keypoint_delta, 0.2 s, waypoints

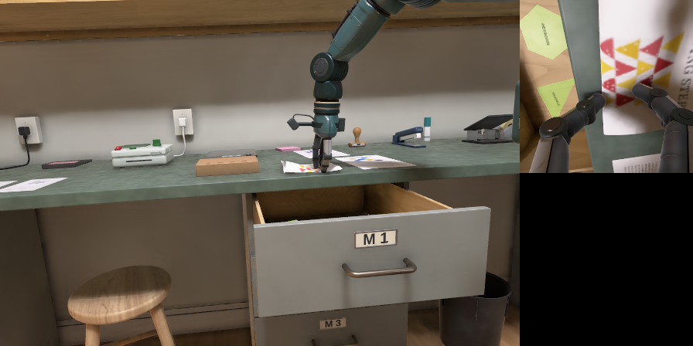R 146 136 773, -7 100 7, -5 -7 100, 35, tips 0 -8 122, 10 31 123, -10 51 123. Camera 336, -1 18 98, 100 5 0

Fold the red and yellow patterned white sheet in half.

R514503503472495500473497491t500501503i500499500m500500500
